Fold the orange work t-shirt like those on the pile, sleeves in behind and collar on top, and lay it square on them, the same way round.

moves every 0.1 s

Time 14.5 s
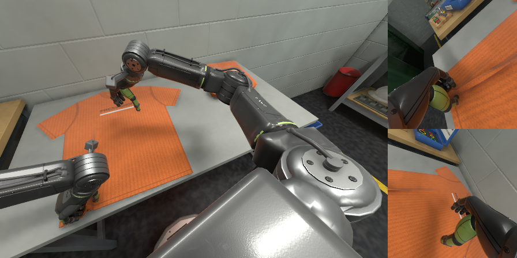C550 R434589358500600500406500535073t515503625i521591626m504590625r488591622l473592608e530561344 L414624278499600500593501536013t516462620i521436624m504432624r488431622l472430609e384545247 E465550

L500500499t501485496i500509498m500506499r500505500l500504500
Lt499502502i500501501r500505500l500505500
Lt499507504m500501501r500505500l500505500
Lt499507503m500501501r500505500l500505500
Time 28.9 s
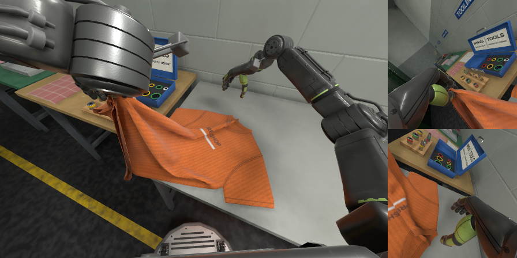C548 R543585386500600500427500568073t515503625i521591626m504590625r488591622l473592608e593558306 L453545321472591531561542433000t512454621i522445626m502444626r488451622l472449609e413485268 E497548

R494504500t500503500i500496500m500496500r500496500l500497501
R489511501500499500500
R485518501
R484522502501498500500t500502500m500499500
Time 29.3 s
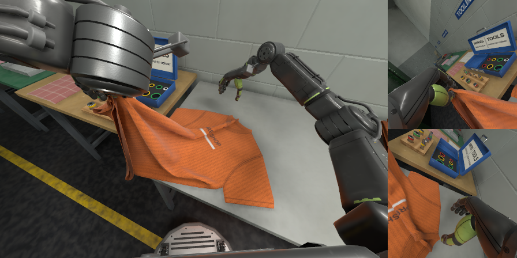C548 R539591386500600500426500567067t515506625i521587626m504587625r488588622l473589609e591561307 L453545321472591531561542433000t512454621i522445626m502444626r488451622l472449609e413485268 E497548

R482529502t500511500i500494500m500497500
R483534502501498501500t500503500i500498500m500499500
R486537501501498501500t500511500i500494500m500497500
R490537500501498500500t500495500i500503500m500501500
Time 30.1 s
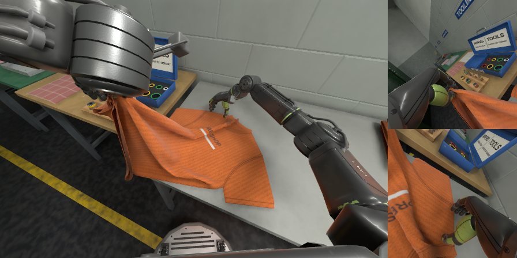C548 R531620388499600501423499564064t515507625i521586626m504586625r488587622l473589609e584574307 L453545321472591531561542433000t512453621i522445626m502444626r488451622l472449609e414485268 E497548

R499510499
R499502499
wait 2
R500499499
R500501499
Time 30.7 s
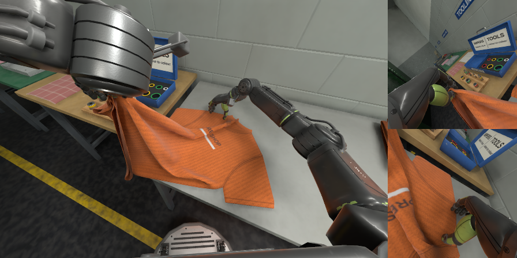C548 R531621388499600501423499564064t515507625i521586626m504586625r488587622l473589609e583576306 L453545321472591531561542433000t512453621i522445626m502444626r488451622l472449609e414485268 E497548

R499504498e500500500
R498505498501500501500e502500499
R499504498e501502499
R499504498
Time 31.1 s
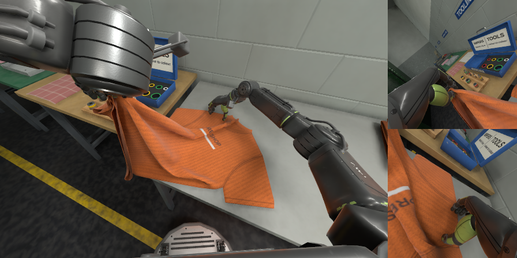C548 R530624388498600502423498564064t515507625i521586626m504586625r488587622l473589609e584576306 L453545321472591531561542433000t512453621i522445626m502444626r488451622l472449609e414485268 E497548

R498503498t500498500r500498500l500499500
R500499499t500503500i500498500m500499500r500494500l500494500
Rt501508500i500496500m500497500
R500499499t501512500i500494500
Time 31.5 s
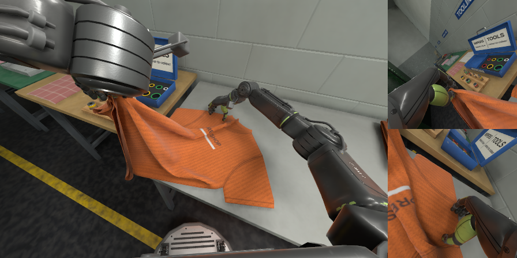C548 R530624388499600502423498563061t515509625i521585626m504585625r488583622l473584609e584576306 L453545321472591531562542433000t512453621i522445626m502444626r488451622l472449609e414485268 E497548

Rt501511499i500494499m500496499r500497500l500498500
Rt501510499i500494500m500494500r500495500l500496500
Rt501509498i500493499m500493499r500493500l500493500
Rt500506499i500494500m500493500r500493500l500493500
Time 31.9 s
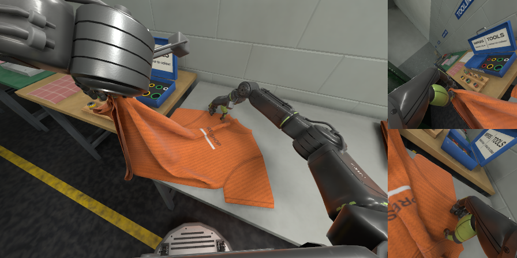C548 R530624388498600502423498564042t516521624i521577625m504579625r488578622l473579609e584576306 L453545321472591531561542433000t512453621i522445626m502444626r488451622l472449609e413485268 E497548

Rt500502500m500495500r500493500l500493500
Rm500496500r500495500l500495500
Rt500504500i500496500m500496500r500495500l500495500
R500500499i500495500m500496500
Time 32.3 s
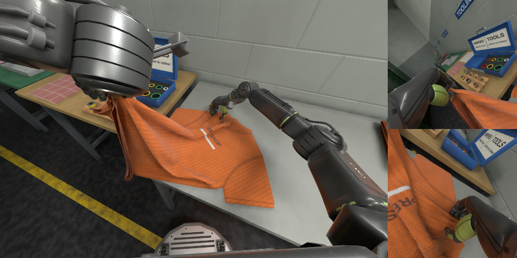C548 R530624388498600502423498564034t516524624i521573625m504573625r488570622l473572609e584577306 L453545321472591531561542433000t512453621i522445626m502444626r488451622l472449609e414485268 E497548

R500502499t500503500i500497500r500497500l500497500
R499503499i500498500m500497500r500497500l500497500
R499503499t500499500r500496500l500496500
hold
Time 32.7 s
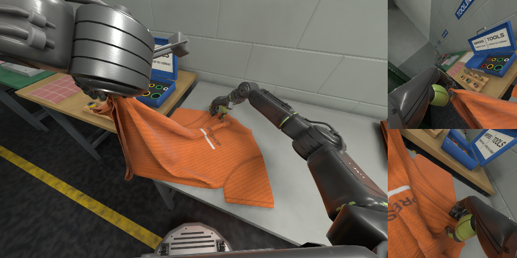C548 R530624388498600502423497564028t515526624i521569625m504569625r488566622l473568609e584577306 L453545321472591531561542433000t512453621i522445626m502444626r488451622l472449609e414485268 E497548

hold
R500503499t500499501
Rt500498501
hold
Rr500499500
Rl500499500
hold
Rt500506499i500497500m500498500
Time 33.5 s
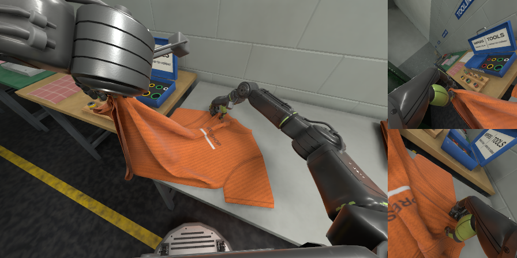C548 R530624388498600502423498564029t515525624i521568625m504569625r488563622l473565609e583577306 L453545321472591531562542433000t512453621i522445626m502444626r488451622l472449609e414485268 E497548

Rt501519495i500490498m500494499
Rt503532488i499483495m500490497
Rt504532486i499481494m500489497r500498500l500498500
Rt503521491m500492498r500497500l500497500
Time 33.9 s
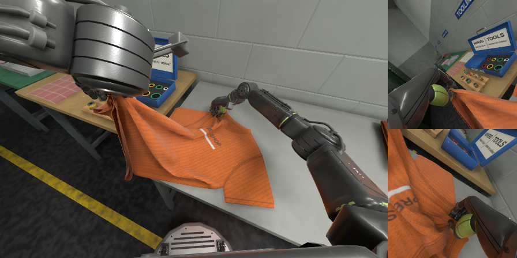C548 R530625388498600502423497563003t516543619i520560623m504561623r488563622l473565609e583577306 L453545321472591531561542433000t512453621i522445626m502444626r488451622l472449609e414485268 E497548

R501502499t502515494i500488497r500496500l500496500
Rt502512495i500489497m500495499r500496500l500496500
Rt501507498i500492498r500496500l500496500
Rt500502500i500494499m500497500r500496500l500497500
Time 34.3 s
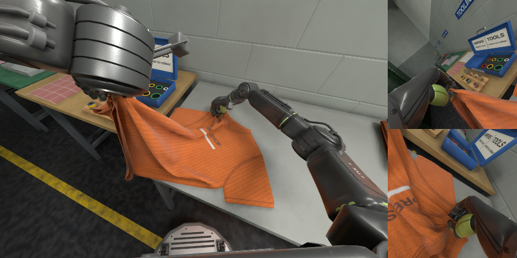C548 R530625388498600502423497564003t516542621i521560624m504560624r488558622l472559609e583577306 L453545321472591531561542433000t512453621i522445626m502444626r488451622l472449609e414485268 E497548

Rt500499501i500496499l500498500
R501503498t500498501i500497500m500498500l500498500
Rt499497501i500498500m500499500r500499500
Rt499497501i500499500r500499500
Rt499496501
Ri500501500
Rt500504499i500497499m500498500
Rt502516494i500490497m500495499
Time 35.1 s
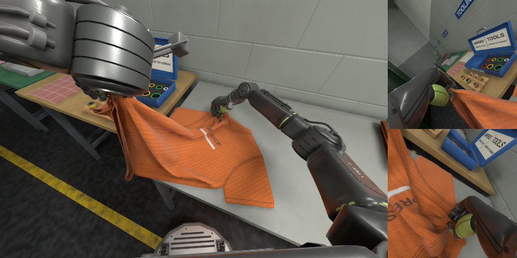C548 R530625388498600502423497564005t516538622i521558624m504558624r488555622l472557609e584577306 L453545321472591531562542433000t512453621i522445626m502444626r488451622l472449609e414485268 E497548

Rt504528487i499483494m501492497
R501502499t504530484i499482492m501491496r500499500l500499500
Rt504530484i499482492m501491496
Ri500481492m500490496r500498500l500498500
Rt504530484
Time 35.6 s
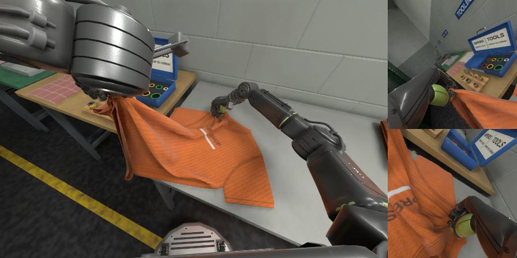C548 R530625388498600502423497563001t516541622i521558625m504557625r488554622l472556609e583577306 L453545321472591531562542433000t512453621i522445626m502444626r488451622l472449609e414485268 E497548

Ri500480492m500490496r500498500l500498500
Rt504531483m501489495r500497499
Ri496480491l500498500
Rt501533482i492482492m501489495
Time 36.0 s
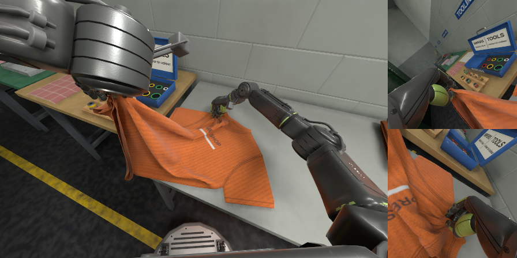C548 R530624388498600502423497564001t520540623i529555625m505556625r487553622l472554609e583577306 L453545321472591531562542433000t512453621i522445626m502444626r488451622l472449609e414485268 E497548

Rr500497499
Ri491482492
Ri493480491r500498500l500499500
hold
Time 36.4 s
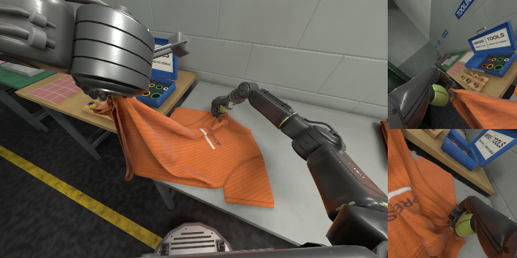C548 R530624388498600502423497563000t516541622i519557625m505555624r487550622l472552609e583577306 L453545321472591531561542433000t512453621i522445626m502444626r488451622l472449609e414485268 E497548

Ri501478491
hold
hold
R501503498
Ri501478490
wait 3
